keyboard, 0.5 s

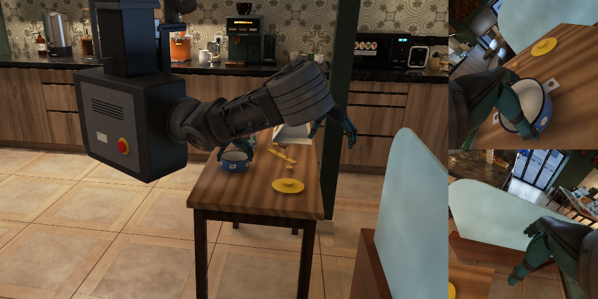R 315 385 1034, 5 99 14, 90 1 -43, 96, tips 15 -12 123, 21 106 124, 4 106 125, -13 107 122. L 46 620 1414, 8 100 -1, -99 8 12, 96, tips 15 18 119, 21 -113 120, 4 -112 122, -13 -113 118. Base. Camera 1438, 0 38 93, 100 0 0

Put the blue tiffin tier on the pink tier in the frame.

L> a1 r30 thumb 0 -1 0 index 0 1 1 middle 0 2 1 ring 0 -1 0
